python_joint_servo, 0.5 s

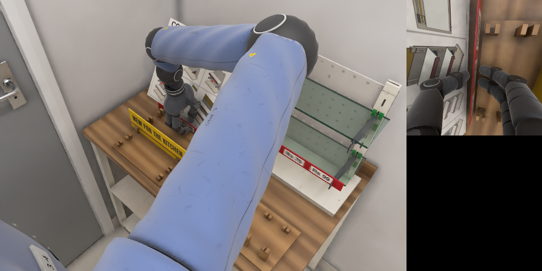R joints 94 -12 -119 76 -63 -2 2, 765 284 36, 21 -1 -98, -98 3 -21, 18, tips 0 -21 177, 15 20 178, -15 20 178. Torso joints 679. Camera 152 -312 934, 50 43 -75, 65 -76 0
arm.servo_j([1.632, -0.207, -2.072, 1.329, -1.094, -0.041, 0.029])
arm.gripper.move(0.018)
arm.move_thumb(0.000, -0.021, 0.177)
arm.move_index(0.015, 0.020, 0.178)
arm.move_middle(-0.015, 0.020, 0.178)
torso.move(0.679)

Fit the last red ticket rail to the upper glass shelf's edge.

arm.gripper.move(0.001)
arm.move_thumb(0.000, -0.012, 0.177)
arm.move_index(0.015, 0.011, 0.178)
arm.move_middle(-0.015, 0.010, 0.178)
